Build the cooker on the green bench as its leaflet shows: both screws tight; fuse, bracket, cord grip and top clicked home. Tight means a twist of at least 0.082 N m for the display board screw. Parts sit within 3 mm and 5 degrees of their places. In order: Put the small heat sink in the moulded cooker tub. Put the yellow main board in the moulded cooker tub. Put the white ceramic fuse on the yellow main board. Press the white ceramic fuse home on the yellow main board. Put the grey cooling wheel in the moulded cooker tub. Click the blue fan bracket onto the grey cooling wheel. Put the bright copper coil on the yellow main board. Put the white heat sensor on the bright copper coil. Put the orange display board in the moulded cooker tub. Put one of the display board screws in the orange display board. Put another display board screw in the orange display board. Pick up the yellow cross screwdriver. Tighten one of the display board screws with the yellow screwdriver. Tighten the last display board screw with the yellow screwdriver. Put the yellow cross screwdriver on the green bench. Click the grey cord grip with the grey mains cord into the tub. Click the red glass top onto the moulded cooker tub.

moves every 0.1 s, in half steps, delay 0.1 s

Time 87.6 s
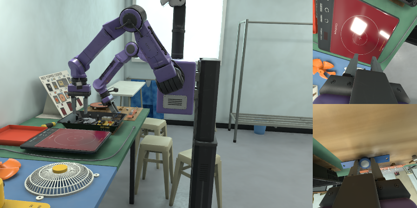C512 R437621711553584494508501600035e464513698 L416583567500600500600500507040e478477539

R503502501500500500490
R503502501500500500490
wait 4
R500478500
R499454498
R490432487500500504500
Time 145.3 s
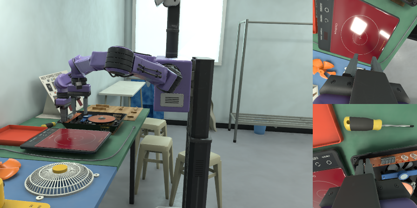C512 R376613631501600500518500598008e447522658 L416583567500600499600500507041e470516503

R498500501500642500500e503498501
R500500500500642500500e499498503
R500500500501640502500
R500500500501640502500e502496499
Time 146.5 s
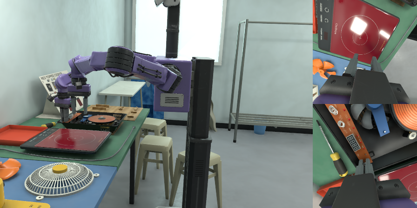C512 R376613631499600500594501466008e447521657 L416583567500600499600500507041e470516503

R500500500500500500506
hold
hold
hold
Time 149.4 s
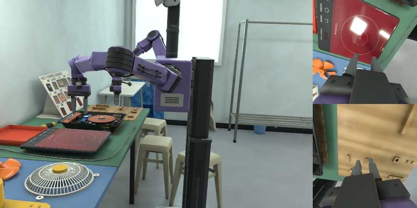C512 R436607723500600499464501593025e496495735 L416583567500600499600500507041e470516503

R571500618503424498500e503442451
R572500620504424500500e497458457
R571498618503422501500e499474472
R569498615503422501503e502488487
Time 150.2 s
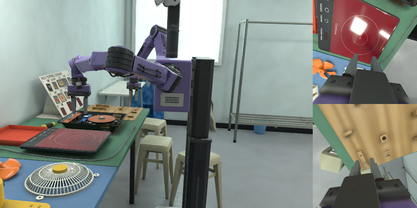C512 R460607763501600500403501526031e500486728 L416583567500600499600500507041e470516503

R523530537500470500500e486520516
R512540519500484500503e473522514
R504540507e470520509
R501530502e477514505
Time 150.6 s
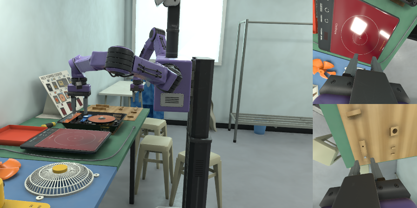C512 R465613770501600500400501508034e499490731 L416583567500600499600500507041e470516503

R501516497e483506499
R501506497e488500496
hold
hold
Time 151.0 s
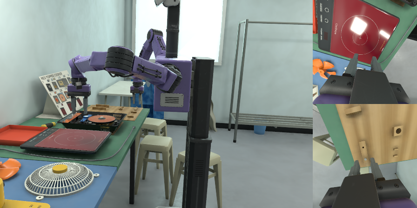C512 R465616770501600500400501508034e495492732 L416583567500600499600500507041e470516503

hold
R497512499500500500488e487506501
R497524499502500499486e476514503
R497532499e475518506
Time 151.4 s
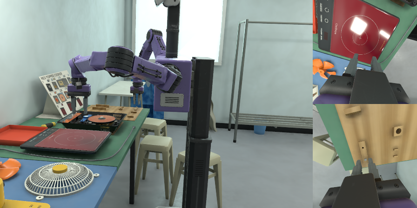C512 R464617769501600500400501508020e494492732 L416583567500600499600500507041e470516503

R499530498e484518508
R499522498e491514508
R499514498e496510505
R502508499e498506504
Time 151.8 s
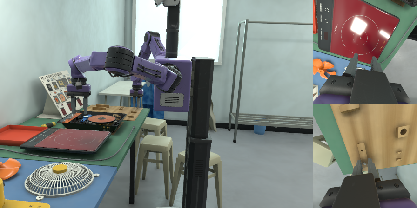C512 R464622769501600501400501508020e491495733 L416583567500600499600500507041e470516503

Re500502500
hold
R500500500500500500480
hold
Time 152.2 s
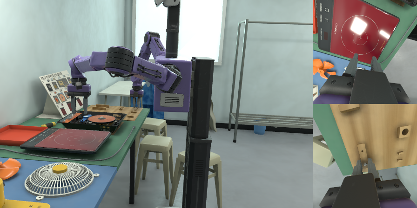C512 R464623769501600501400501508020e491496733 L416583567500600499600500507041e470516503

hold
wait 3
R501474497
R500448496500498500500
R490424487500492500500e506448456
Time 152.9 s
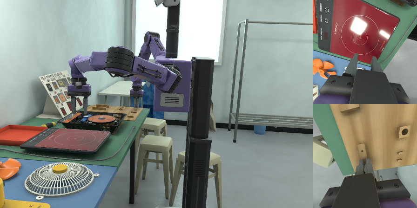C512 R464622769501600501400501508008e491495733 L416583567500600499600500507041e470516503

R479420473500486500500e498446447
R459432453500476500500e491454447
R441454435498468501500e488466454
R431476423497462499500e479480462
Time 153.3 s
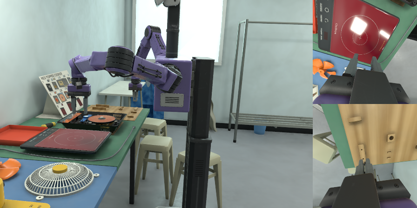C512 R461608765501600502400501500008e491486724 L416583567500600499600500507041e470516503

R426490419497458499500
R425498417500456500500
R423500418500456500500
R425500417500456500500
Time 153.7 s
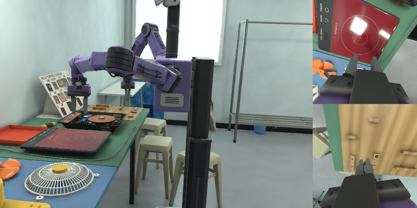C512 R448605751501600501403501475008e487483718 L416583567500600499600500507041e470516503

R425500417498456501500
R422500416498456501500
R422500416498458501500
R422498416498458501500
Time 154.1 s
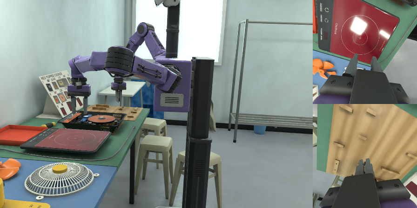C512 R434605736501600501414501449008e480484713 L416583567500600499600500507041e470516503

R423498418499456503500
R423498418499456503500
R425498420500456500500
R425500417500456500500
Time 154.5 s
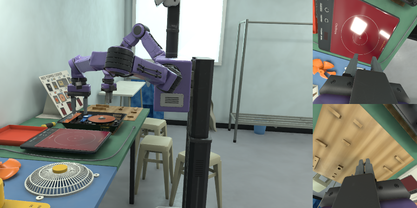C512 R420605721500600501431501428008e473486708 L416583567500600499600500507041e470516503

R427500416498456501500
R426500414498456501500
R425500417498458501500
R425500417499458503500
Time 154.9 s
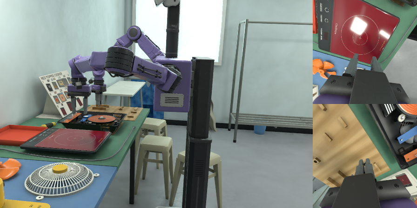C512 R406605706500600501454501411008e465491704 L416583567500600499600500507041e470516503

R425500417499458503500
R423500418499456503500
R426500421500458500500
R435502432500464500500
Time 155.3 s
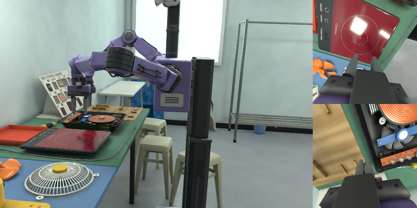C512 R392605691499600501479501402008e457497698 L416583567500600499600500507041e470516503

R446504444500470500500
R462514462499480503500
R477522479499488503500
R491526489498494501500
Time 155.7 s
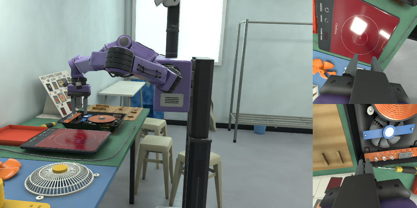C512 R382606680500600501499501400008e451506693 L416583567500600499600500507041e470516503

R497522495
hold
hold
hold
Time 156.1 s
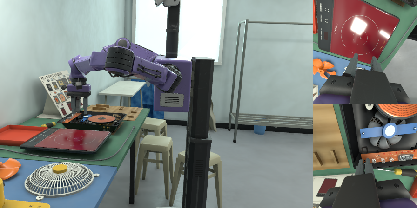C512 R380610678499600500502500400008e449509692 L416583567500600499600500507041e470516503

hold
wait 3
R500502500
R501504502
R503508501
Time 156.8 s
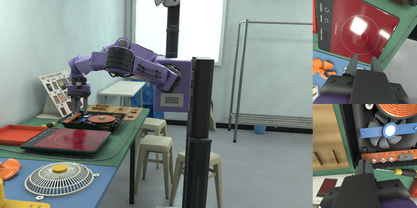C512 R380610678499600500502500400008e449509692 L416583567500600499600500507041e470516503

R503512501
R503512501
R503512501
R500500500
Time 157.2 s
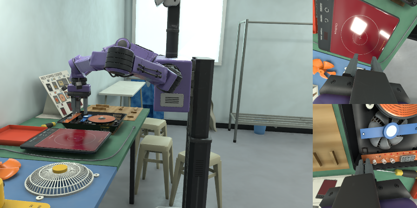C512 R381611679499600500502500400008e449509692 L416583567500600499600500507041e470516503

hold
hold
hold
hold
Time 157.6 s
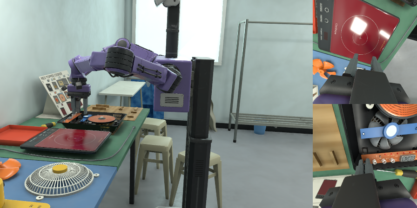C512 R381611679499600500502500400008e449509692 L416583567500600499600500507041e470516503

hold
R502498499
R503496501501502502500
R503494501
R502500499
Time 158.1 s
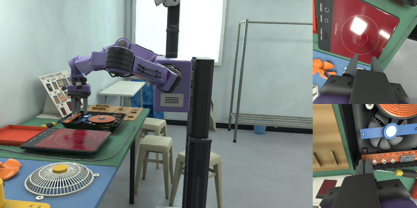C512 R381611679499600501501501400008e449509692 L416583567500600499600500507041e470516503

R500506500
R500512500
R498512501
hold
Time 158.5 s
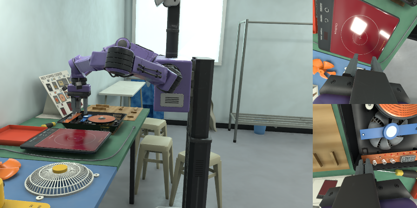C512 R381612679498600501501501400008e449509692 L416583567500600499600500507041e470516503

hold
hold
R500500500500524500500
R500498500500554500500
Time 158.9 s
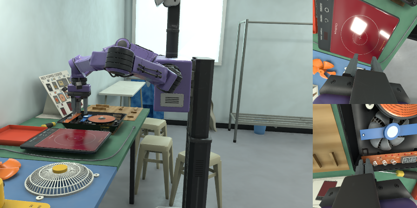C512 R381613679499600501501501400008e449510692 L416583567500600499600500507041e470516503

R500498500500590500500
R500498500500616500500
R499498498500634500500
R499498498500638500500
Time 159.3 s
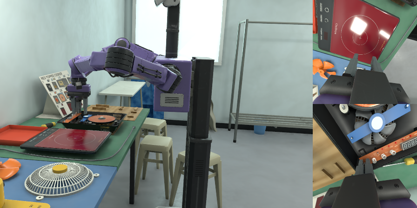C512 R381613678499600501454501411008e449508688 L416583567500600499600500507041e470516503

R497498499500640500500
R498498501500640500500
R498498501502640499500e500502451
R499498503502640499500
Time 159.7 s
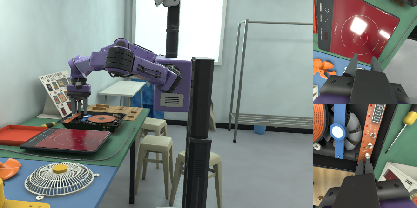C512 R381613678500600501405501468008e448508680 L416583567500600499600500507041e470516503

R499498503503638501500
R499498503501638502500
R499498503501640502500
R499498503500640500500
